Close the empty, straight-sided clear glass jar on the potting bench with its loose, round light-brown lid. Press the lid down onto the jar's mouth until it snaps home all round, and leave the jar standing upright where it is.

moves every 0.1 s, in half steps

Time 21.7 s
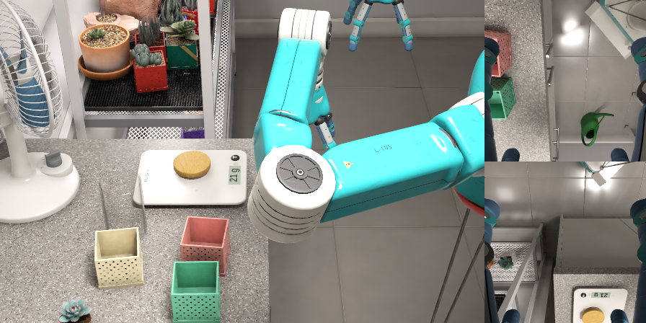C538 R557686597500600500427500431126t500427623i572500623m500572623r428500623e617653630 L516694515500600501573500569126t500573623i573500623m500427623r427500623e507658445

R502498499 L502498499t500499500i499500500m500501500r501500500
L494500508t500491500i491500500m500509500r509500500
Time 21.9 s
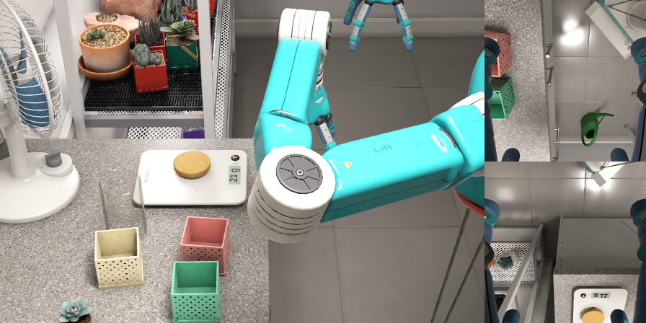C538 R557686597500600500427500431126t500427623i572500623m500572623r428500623e617653631 L516694515500600501573500569126t500572623i572500623m500428623r428500623e507658445

L482506524t500488500i488500500m500512500r512500500e487508527
L465512544t500489500i489500500m500511500r511500500e481502541
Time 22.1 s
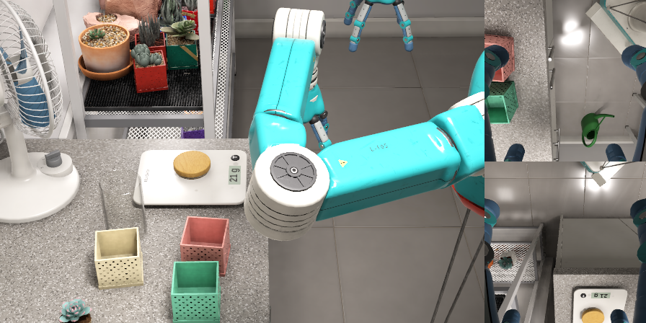C538 R557687597500600500427500431126t500427623i572500623m500572623r428500623e617653631 L513695518500600500573500569113t500563623i563500624m500437624r437500624e505659447

L453518560t500497501i494500502m500506502r506500502e477506555
L445522569500500500500t500485502i476500502m500524502r524500502e471514565
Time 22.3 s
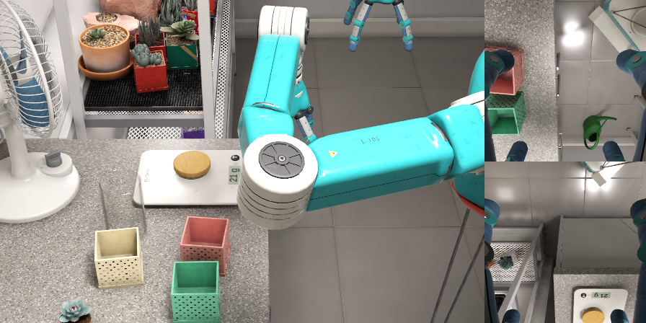C538 R557687597500600500427500431126t500427623i572500623m500572623r428500623e617653631 L508698525500600500573500569107t500561624i560500624m500440624r440500624e503660453

L444524571t500501499i499500499m500501499r501500499e476522574
L443524574t500501499i502500498m500498498r498500498e480516573
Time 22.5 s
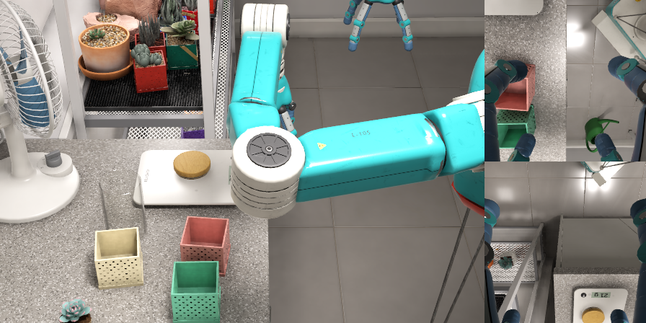C538 R557686597500600500427500431126t500427623i572500623m500572623r428500623e617653631 L501701534501600500573500569093t500556624i551500625m500449625r449500625e500662461

L443524574500500500500t500499499i498500499m500502499r502500499e484512572
L441524574t500501499i506500499m500494499r494500499
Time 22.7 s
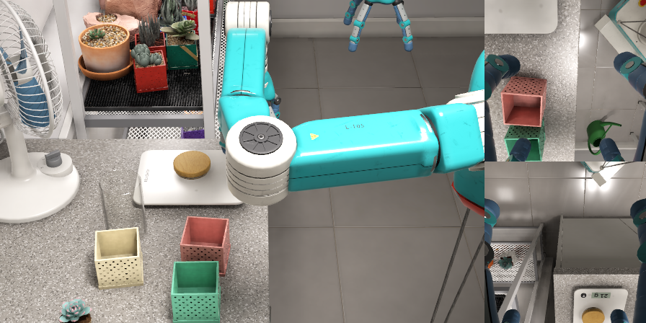C538 R557687597500600500427500431126t500427623i572500623m500572623r428500623e617653631 L494703542501600500572500569097t500557624i553500624m500447624r447500624e498663469

L441524574
L442526572
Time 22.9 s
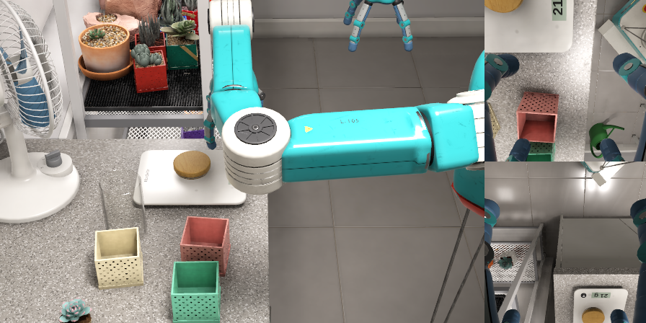C538 R557686597500600500427500431126t500427623i572500623m500572623r428500623e617653631 L488706550501600500572500569102t500558623i557500624m500443624r443500624e497666477

L444530571i503500499m500497499r497500499
R501496498 L448538570500500500500
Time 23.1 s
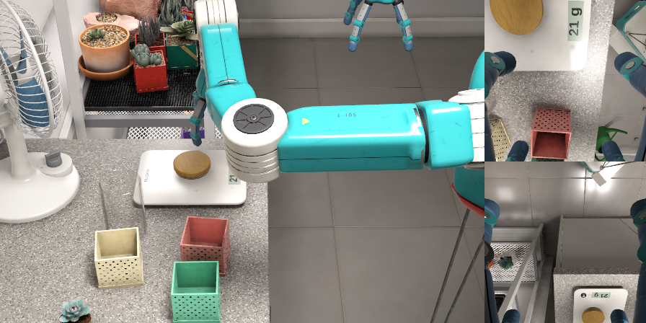C538 R557686597500600500427500431126t500427623i572500623m500572623r428500623e617653631 L481710558500600500572500569104t500559623i559500623m500441623r441500623e497668486

L451546565
L453558560
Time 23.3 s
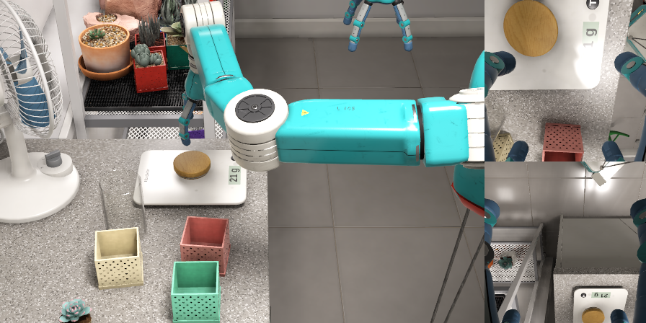C538 R557686597500600500427500431126t500427623i572500623m500572623r428500623e617653630 L476715565501600500572500569104t500559623i559500623m500441623r441500623e498670495

L458566554
L465568544
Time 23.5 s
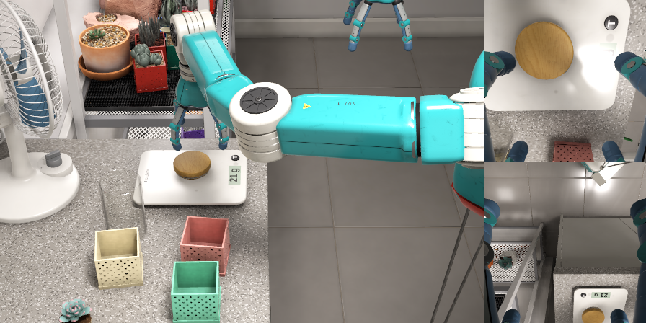C538 R557686597500600500427500431126t500427623i572500623m500572623r428500623e617653630 L471723571500600500572500569104t500559623i559500623m500441623r441500623e501672504

L474564533500500500500
L484554522
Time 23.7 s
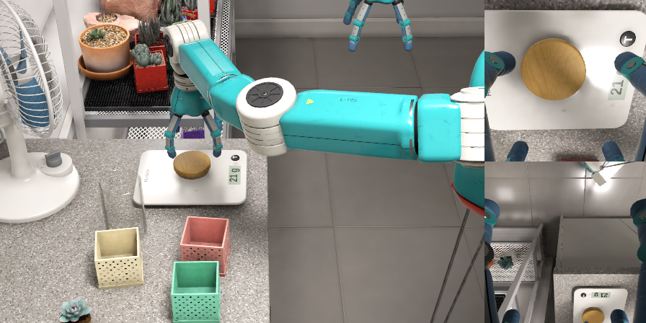C538 R557686597500600500427500431126t500427623i572500623m500572623r428500623e617653630 L468730575501600499572500569104t500559623i559500623m500441623r441500623e503675510

L490536516
L494518508
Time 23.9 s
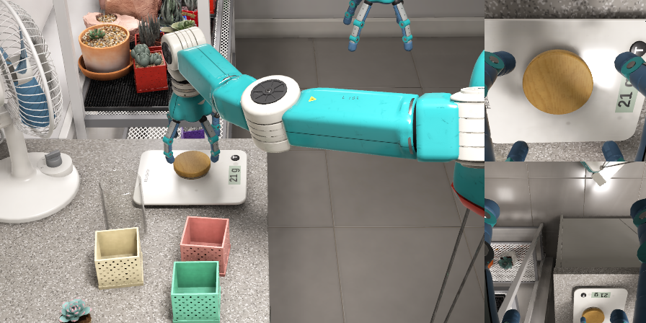C538 R557686597500600500427500431126t500427623i572500623m500572623r428500623e617653630 L467733576500600499572500569104t500559623i559500623m500441623r441500623e505676515

hold
hold
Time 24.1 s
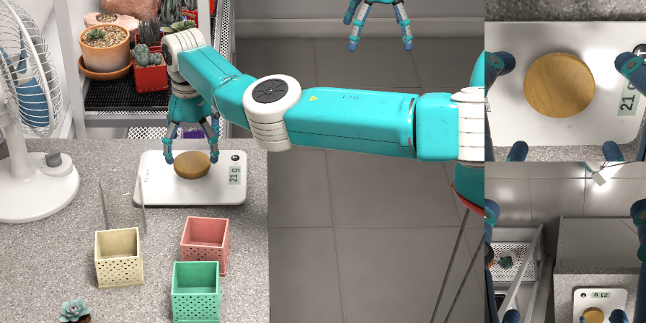C538 R557686597500600500427500431126t500427623i572500623m500572623r428500623e617653630 L467733576500600500572500569104t500559623i559500623m500441623r441500623e506676516

hold
hold
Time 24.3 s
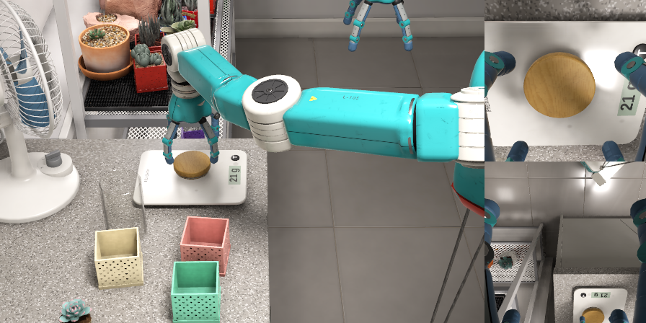C538 R557686597500600500427500431126t500427623i572500623m500572623r428500623e617653630 L467734576500600500572500569104t500559623i559500623m500441623r441500623e506676515

hold
hold
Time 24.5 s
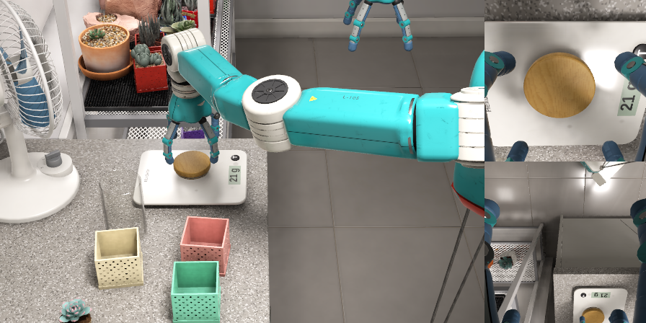C538 R557686597500600500427500431126t500427623i572500623m500572623r428500623e617653630 L467734576500600500572500569104t500559623i559500623m500441623r441500623e506676515

L504494499
hold
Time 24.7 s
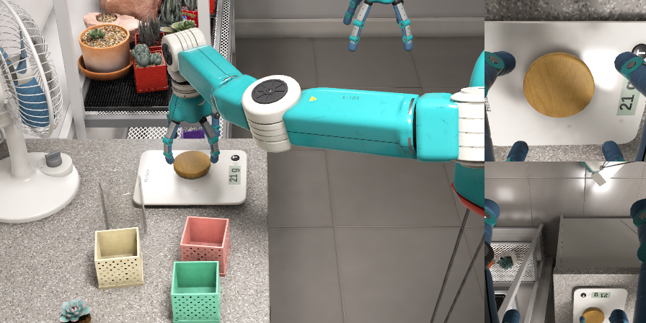C538 R557686597500600500427500431126t500427623i572500623m500572623r428500623e617653630 L467733576500600500572500569104t500559623i559500623m500441623r441500623e506676515

hold
L499500498t500499500i499500500m500501500r501500500
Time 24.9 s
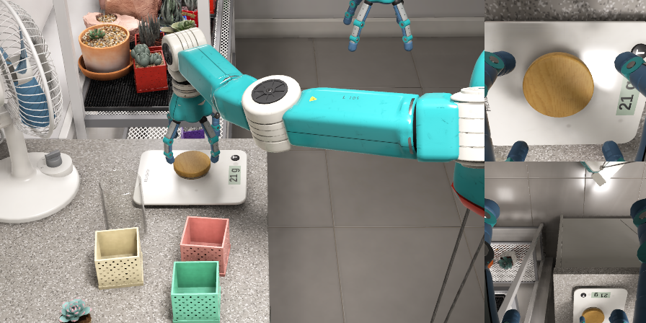C538 R557686597500600500427500431126t500427623i572500623m500572623r428500623e617653630 L467733576500600500572500569104t500559623i559500623m500441623r441500623e506676515

L493514496503500503500t500493500i495500500m500505500r505500500
L486528496504502505500
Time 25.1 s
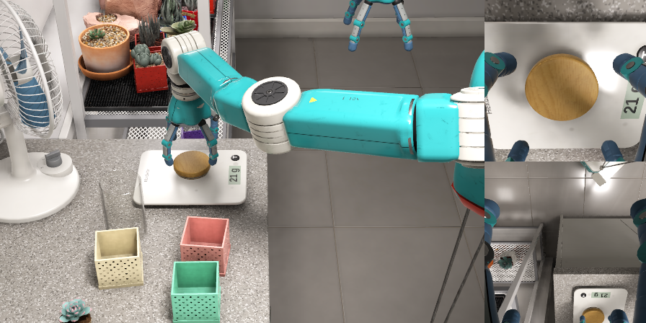C538 R557686597500600500427500431126t500427623i572500623m500572623r428500623e617653630 L466736576499600501573500569099t500555623i557500623m500443623r443500623e506677515

L488538495504500507500t500496500i495500500m500505500r505500500
L495540497504500505500t500499500i494500500m500506500r506500500
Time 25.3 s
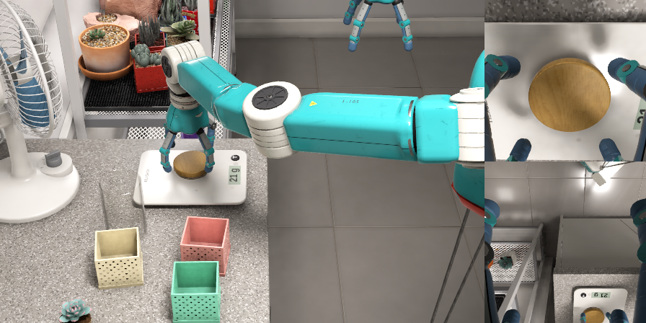C538 R557686597500600500427500431126t500427623i572500623m500572623r428500623e617653630 L464740576496600502573501569093t500553623i554500623m500446623r446500623e506679515

L499530496503500503500
L501516498t500499500i494500500m500506500r506500500
